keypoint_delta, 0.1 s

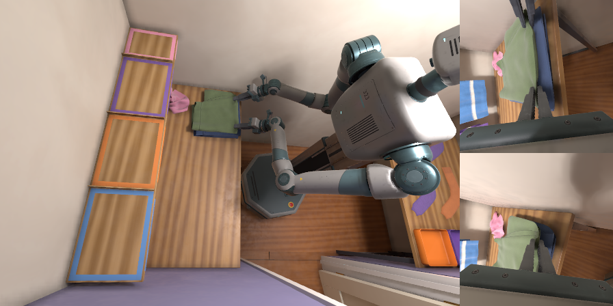R 242 1149 793, -70 71 8, 71 70 3, 10. L 246 1150 602, -70 68 24, 70 71 3, 8. Base. Camera 1202, 16 92 35, 98 -17 0

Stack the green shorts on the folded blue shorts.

R502497498504504501498497500 L503495499498497499504504500 B500500500
